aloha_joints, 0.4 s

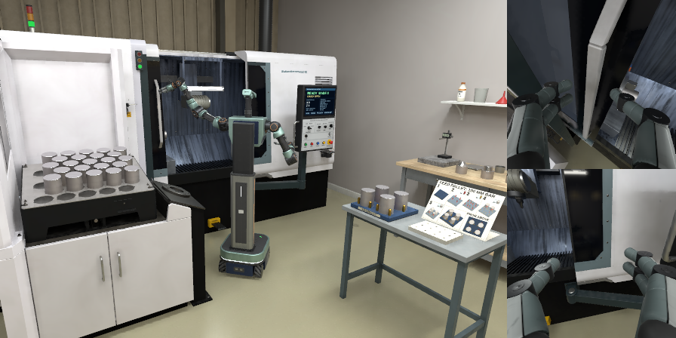R joints -6 29 114 88 -27 35, 572 -210 315, 82 57 0, 57 -82 1, 95, tips 0 -57 145, 12 55 147, -12 55 147. L joints 121 64 68 -25 -98 66, 134 865 813, 21 88 -42, 97 -23 0, 55, tips 0 36 145, 12 -35 146, -12 -35 146. Torso joints 810. Base. Camera -2890 -742 926, 94 22 -25, 23 -97 2
[2.119, 1.118, 1.186, -0.437, -1.711, 1.147, 0.43, 0.000, 0.036, 0.145, 0.012, -0.035, 0.146, -0.012, -0.035, 0.146, -0.104, 0.509, 1.995, 1.541, -0.476, 0.603, 0.75, 0.000, -0.057, 0.145, 0.012, 0.055, 0.147, -0.012, 0.055, 0.147, 0.810, 0.000, 0.000, 0.000]

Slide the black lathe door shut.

[2.110, 1.134, 1.153, -0.417, -1.679, 1.163, 0.44, 0.000, 0.037, 0.145, 0.012, -0.036, 0.146, -0.012, -0.036, 0.146, -0.104, 0.508, 1.995, 1.540, -0.476, 0.604, 0.75, 0.000, -0.057, 0.145, 0.012, 0.056, 0.147, -0.012, 0.055, 0.147, 0.810, 0.000, 0.000, 0.000]
